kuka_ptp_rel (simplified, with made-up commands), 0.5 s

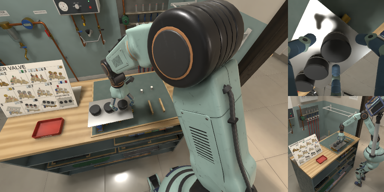R joints -23 23 101 -4 49 -159, 443 189 126, -1 0 -100, -100 -6 1, 77, tips 0 -47 147, 40 23 147, -40 23 147. Torso joints 285. Base. Head -17 52. Camera 45 188 669, 59 -18 -78, -30 -96 0

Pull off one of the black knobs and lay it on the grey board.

PTP_REL {A1 0.06, A2 1.07, A3 0.31, A4 -0.07, A5 -1.36, A6 0.06}
GRIP(68.7)
SET_thumb({thumb_x 0.0, thumb_y 5.2, thumb_z 0.0})
SET_index({index_x -4.1, index_y -2.8, index_z 0.1})
SET_middle({middle_x 4.7, middle_y -2.5, middle_z 0.2})
